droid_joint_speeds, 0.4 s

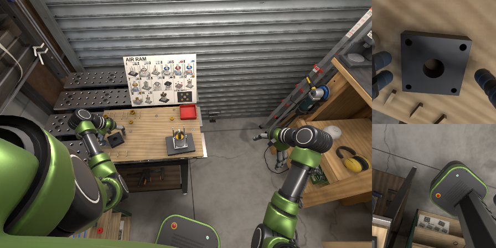R joints 8 5 120 31 -97 139, 500 -224 181, 0 0 -100, -71 -70 0, 126, tips 0 -75 146, 12 74 147, -12 74 147. L joints 51 11 89 40 -98 95, 423 527 45, 0 0 -100, 76 -65 0, 90, tips 0 54 146, 12 -53 147, -12 -53 147. Torso joints 816. Base. Camera 101 22 859, 53 16 -83, 29 -96 0

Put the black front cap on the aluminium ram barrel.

[0.00, 0.00, 0.00, 0.00, 0.00, 0.00, 0.00, 0.000, 0.000, 0.000, 0.000, 0.000, 0.000, 0.000, 0.000, 0.000, -0.01, 0.00, -0.06, -0.01, 0.05, -0.04, 0.28, 0.000, 0.000, 0.000, 0.000, 0.000, 0.000, 0.000, 0.000, 0.000, 0.000, 0.000, 0.000, 0.000]
